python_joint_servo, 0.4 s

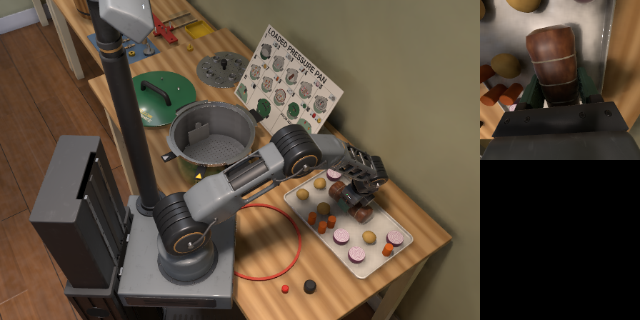R joints -25 60 75 15 49 65, 534 267 38, -13 16 -98, 77 64 0, 56. Torso joints 543. Base. Camera 219 -582 1254, -2 64 -77, 100 3 0
arm.servo_j([-0.444, 1.043, 1.310, 0.269, 0.860, 1.136])
arm.gripper.move(0.056)
torso.move(0.543)
base.move(0.000, 0.000, 0.000)

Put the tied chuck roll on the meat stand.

arm.servo_j([-0.444, 1.019, 1.322, 0.266, 0.871, 1.140])
arm.gripper.move(0.046)
